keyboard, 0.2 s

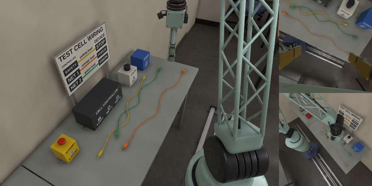R 165 609 940, 1 100 0, 16 0 99, 176. Base. Camera 977, -1 70 71, 100 2 0

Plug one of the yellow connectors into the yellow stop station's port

B -18 -54 6.8
